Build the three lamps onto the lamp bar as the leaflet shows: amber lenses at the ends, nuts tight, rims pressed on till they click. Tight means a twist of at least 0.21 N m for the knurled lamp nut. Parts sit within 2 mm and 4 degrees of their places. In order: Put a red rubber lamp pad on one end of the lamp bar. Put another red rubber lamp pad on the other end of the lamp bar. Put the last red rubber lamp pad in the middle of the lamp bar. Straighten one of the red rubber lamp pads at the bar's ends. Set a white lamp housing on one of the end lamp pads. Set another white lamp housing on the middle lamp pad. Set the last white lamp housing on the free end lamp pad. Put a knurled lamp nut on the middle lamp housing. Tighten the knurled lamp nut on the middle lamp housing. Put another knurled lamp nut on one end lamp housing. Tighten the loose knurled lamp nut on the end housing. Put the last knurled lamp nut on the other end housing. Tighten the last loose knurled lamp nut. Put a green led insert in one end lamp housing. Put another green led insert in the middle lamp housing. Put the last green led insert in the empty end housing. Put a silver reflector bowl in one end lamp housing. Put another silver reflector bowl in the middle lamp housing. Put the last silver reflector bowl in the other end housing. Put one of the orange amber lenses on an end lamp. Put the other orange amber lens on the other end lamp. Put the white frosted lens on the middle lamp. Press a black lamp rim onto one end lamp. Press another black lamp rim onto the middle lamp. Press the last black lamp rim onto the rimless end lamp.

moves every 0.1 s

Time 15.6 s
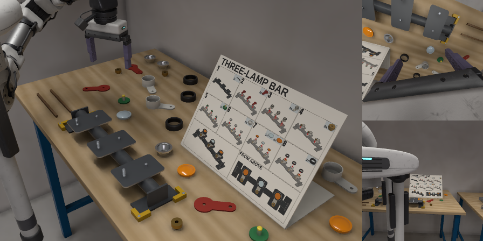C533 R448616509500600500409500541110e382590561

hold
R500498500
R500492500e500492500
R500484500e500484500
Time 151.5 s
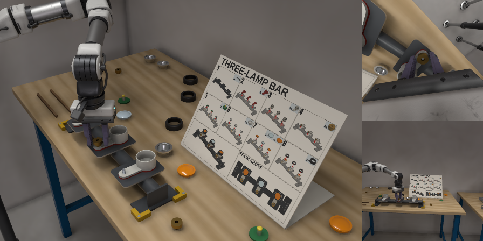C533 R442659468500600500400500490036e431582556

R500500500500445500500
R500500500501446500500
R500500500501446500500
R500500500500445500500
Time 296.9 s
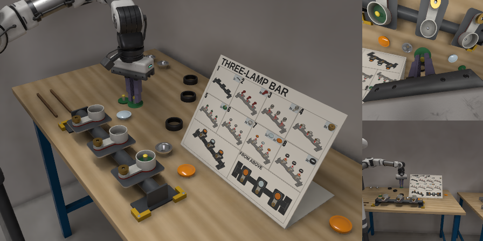C533 R467634487500600500410500544011e426573569

B494520500
B495516500
B496512500
B497508500
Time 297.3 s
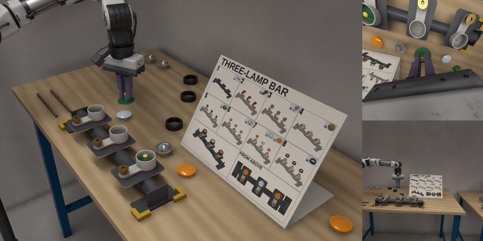C533 R460634492500600500410500544011e420573573

hold
hold
hold
hold
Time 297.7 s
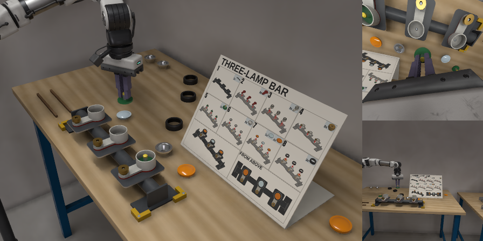C533 R460634492500600500410500544011e419573573

hold
hold
hold
R497504492500502500500
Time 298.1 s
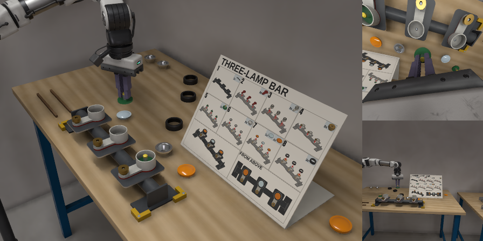C533 R460634492500600500410500544011e419573573

R493509484500505500500
R491514476500509500500
R490518472500512500500
R491521476500511500500
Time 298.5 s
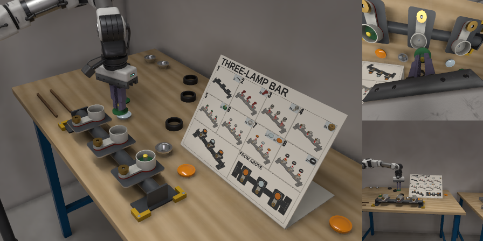C533 R456640483500600500416500554011e424576567

R493522482500509500500
R497519490499505500500
R499514497499502500500
R500508500
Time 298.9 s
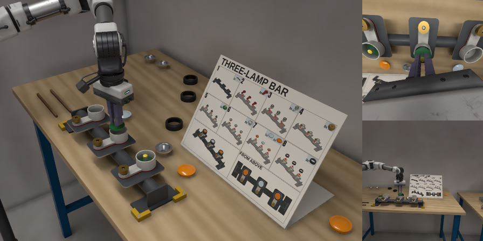C533 R455648478500600500421500562011e427580564

hold
hold
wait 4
R501499500
hold
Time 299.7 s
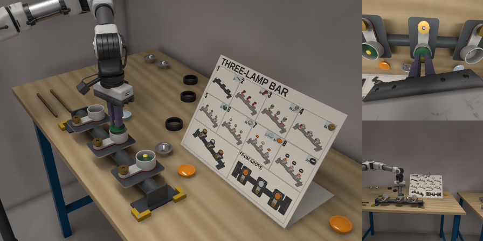C533 R455649478500600500421500562011e427580564

hold
hold
R501501501
R502502502
R502503501
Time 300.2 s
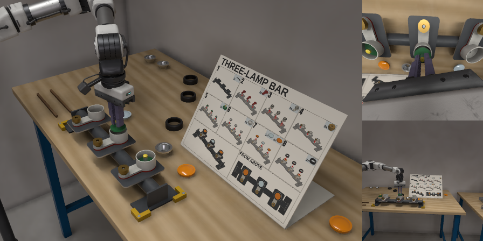C533 R455649478500600500421500562011e427581564

R501503500
R500505500
R500507500
R500509500
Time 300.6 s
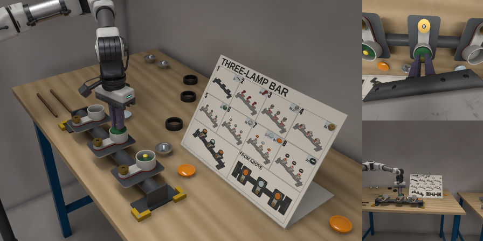C533 R455651478500600500421500562011e427582564

R500509500
R501509500
R501508500
R501507501
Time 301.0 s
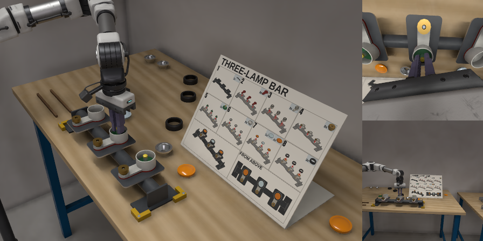C533 R455655478500600500421500562011e428583564

R501506501
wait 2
R501500500
hold
R501500500500500500514
R501500500500500500506
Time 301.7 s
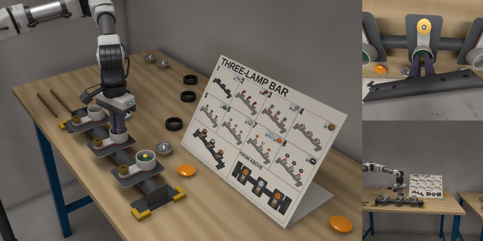C533 R455656478500600500421500562011e428584564

hold
hold
hold
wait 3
R500491501
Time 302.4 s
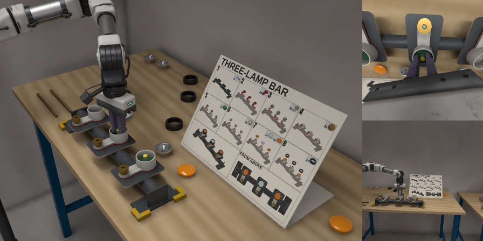C533 R456656478500600500421500562017e428584564

R500482502500500500519
R499477508
R498478516
R497482529
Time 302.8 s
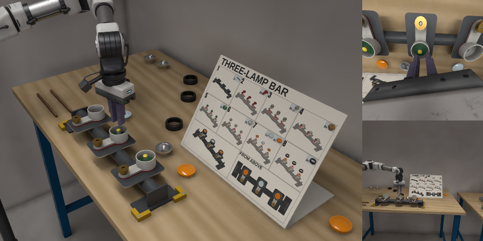C533 R455648482500600500421500561022e425580567

R496486539
R496492546
R496497549
R495501550
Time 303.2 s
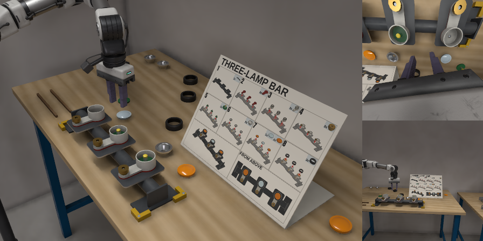C533 R453644501500600499421500562036e414578583

R495504550
R495506549
R495508549501500500500
R496511549
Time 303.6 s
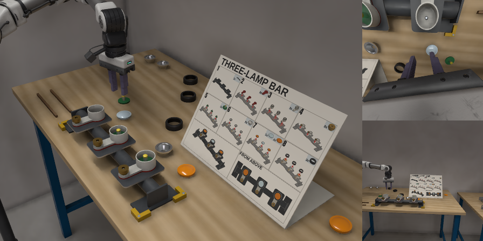C533 R451646523500600500421500562036e399579597

R496513549
R495515548500500500500
R495516546
R496518543
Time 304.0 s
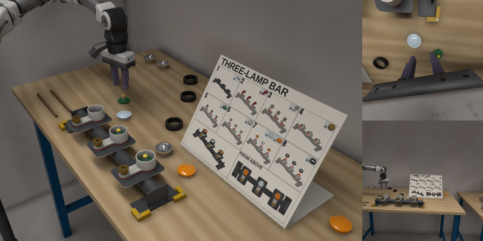C533 R448652544500600500421500562036e384583607

R497520539
R498521530
R498521520
R499518511
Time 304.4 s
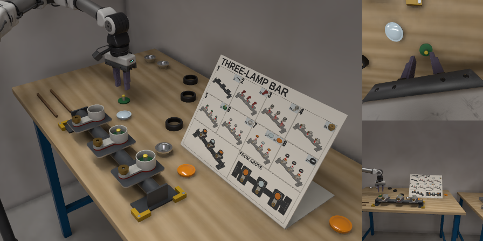C533 R447661557500600500421500562036e376588611

R500513506
R500507502
hold
hold
R500500500
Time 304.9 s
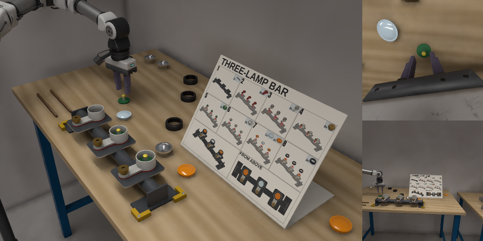C533 R447665559500600500421500562036e375590612

hold
hold
R499509501
R498517502
R498518502
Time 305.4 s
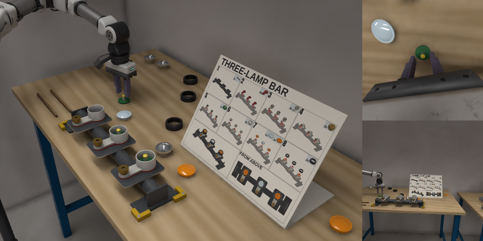C533 R446670559500600500421500562036e375591612

R500515501
R500509500
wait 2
R500499500500500500464
hold
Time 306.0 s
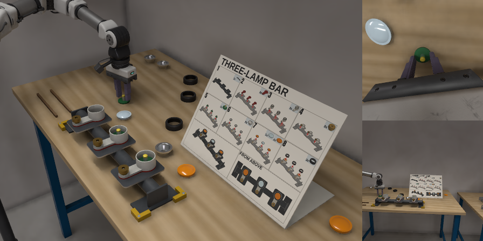C533 R446673559500600500421500562036e376593612

R500500500
hold
hold
hold
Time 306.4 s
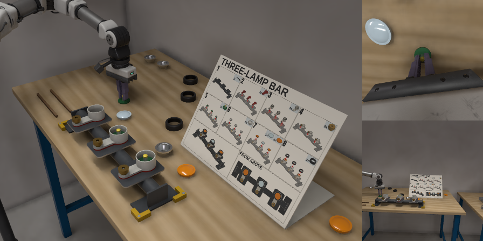C533 R446673559500600500421500562011e376593612

hold
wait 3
R500490500
R500480500
R500476501
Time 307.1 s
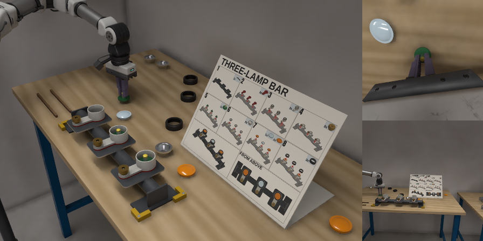C533 R446669559500600500421500562011e375591612

R500478500
R500486500
hold
hold
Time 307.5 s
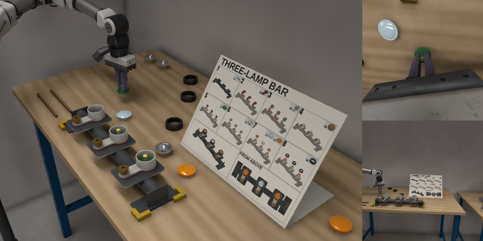C533 R446662560500600500421500562011e374588612

hold
hold
R498495493
R495490484
R493484476
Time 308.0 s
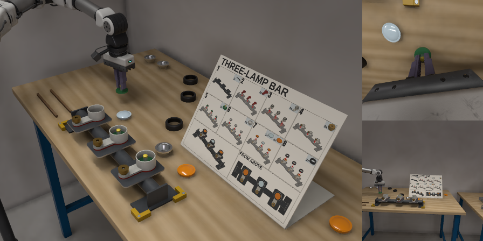C533 R445660556500600500421500562011e375587611

R492479470
R490476464
R489475460
R488475458
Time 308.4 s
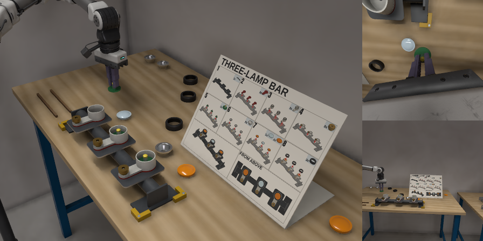C533 R442650541500600500421500562011e381581608

R488476457
R487479457
R488484457
R489492459
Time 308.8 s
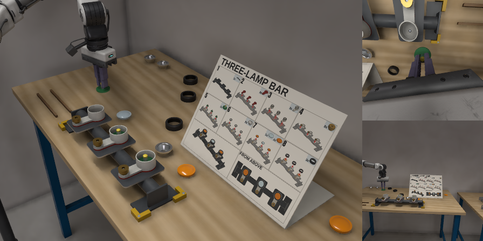C533 R436641522500600500421500562011e392574601

R490500463
R492510472
R494516480
R497516489
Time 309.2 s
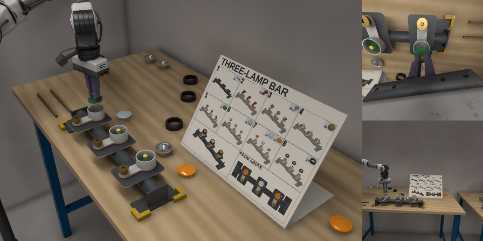C533 R433645509500600500421500562011e402574593

R499513497
R500508500
hold
hold
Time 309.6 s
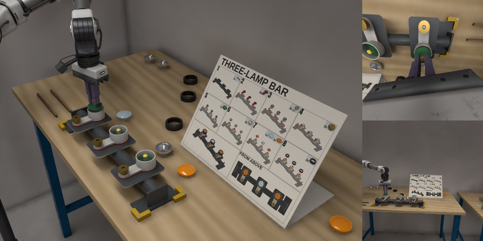C533 R433648508500600500421500562011e404576593

hold
hold
R501500501497500503500
R502500501493500507500
R502500502491500508500
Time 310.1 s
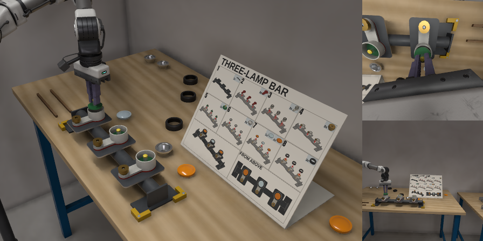C533 R433648508495600495421499562011e402578595

R502500502491500507500
R502500501492500507500
R502500501493500507500
R501501501495500505500
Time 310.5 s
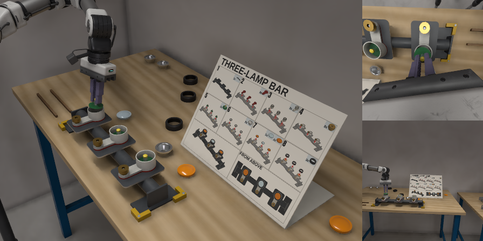C533 R434648509485597483421499562011e399586599

R500503501
R500505500
R500507499
R500508500
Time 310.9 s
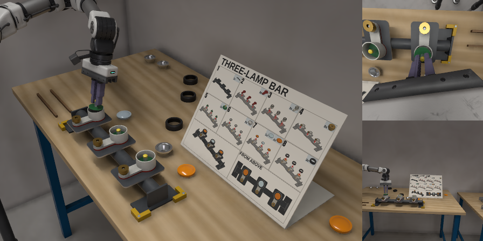C533 R434650509483597481422498562011e399588599

R501509501
R502508500
R502508500
R502508500
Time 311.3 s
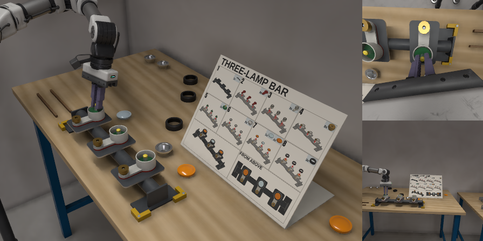C533 R434654509482597481422498562011e400589599

R502508500
R502507500
R502505500
hold
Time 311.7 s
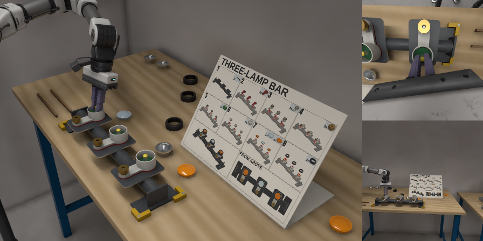C533 R434656509483597481422498562011e400590599

hold
R502499500
R502494501
R502488500
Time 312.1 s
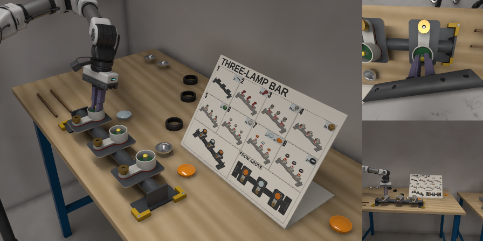C533 R434655509482596481422498562011e400590599

R502486500
R502486500
R502487501
R501492501
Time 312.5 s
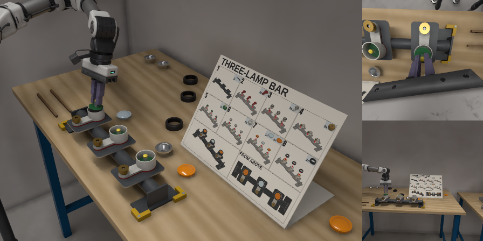C533 R434649509483597481421498562011e399587599

R500497500
hold
hold
hold
R501501501498500501500
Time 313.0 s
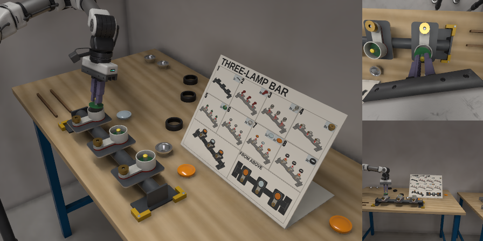C533 R434648509483597481421498562011e399587599

R501501501496500503500
R501502501
R501503500
R500505500
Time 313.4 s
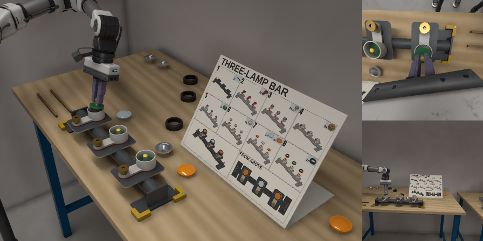C533 R434649510480595477421499562011e398589600

R500507500
R500510500
R501513501
R502515502
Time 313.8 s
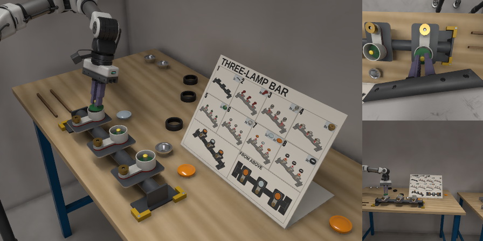C533 R433651509480595477422499562011e399590600

R504515503
R505514504
R506513504
hold
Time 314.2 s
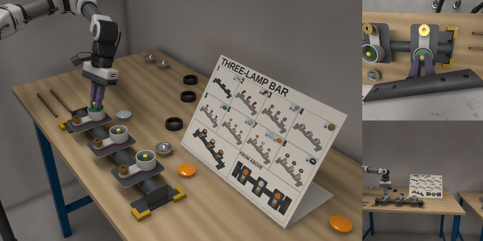C533 R433652509480595476422499563011e398592600

hold
R506507504
R506501504
R505496503
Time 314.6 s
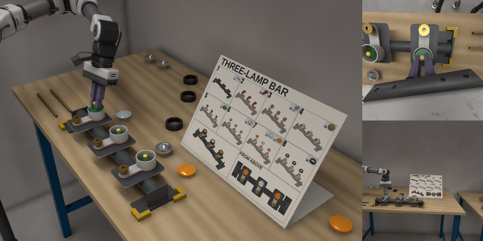C533 R433652509479595477422498562011e398592600

R505491503
R502488501
R500487500
R500492500
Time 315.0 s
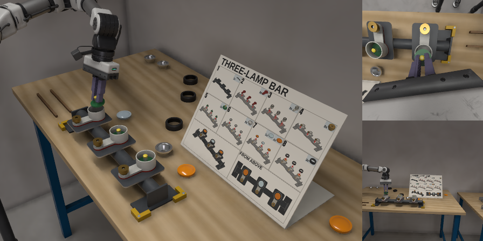C533 R434647510481596477421499562011e398588600

hold
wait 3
R500501500
R501502500
R501503500
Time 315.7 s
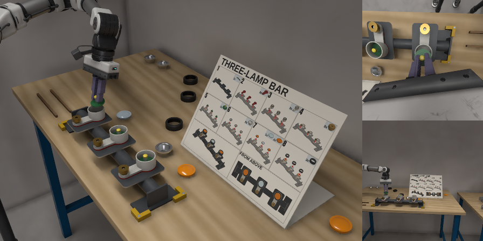C533 R435648510481595477421499562011e398589600

R500503500
R500505500
R500507500
R500507500
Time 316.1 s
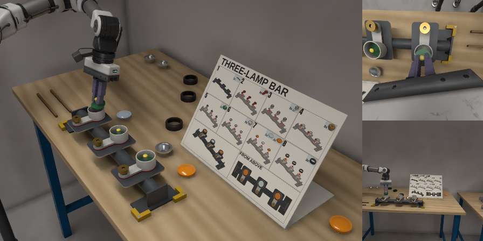C533 R435650510480595478421498562011e398589600

R500507500
R500508500
R500507500
R500508500
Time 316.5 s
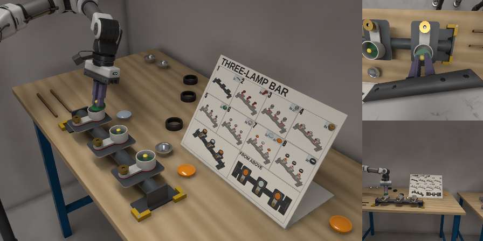C533 R435651510481595477421499562011e398591600

R500510500
hold
hold
hold
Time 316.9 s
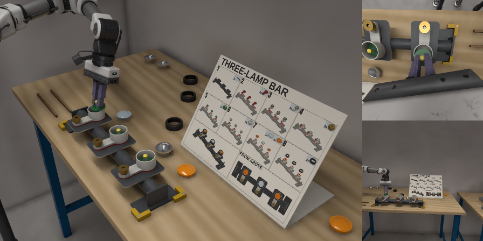C533 R434652510481595476422500562011e398591600

R501504500
R501499500
R501493500
R501488500
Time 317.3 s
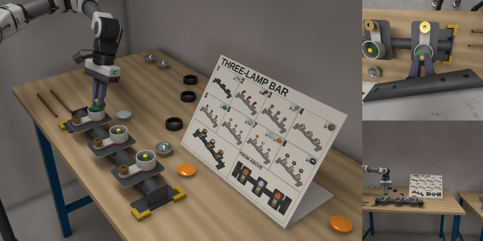C533 R435650510481595478421499562011e398590600

R500486500
R500488500
R500493500
hold
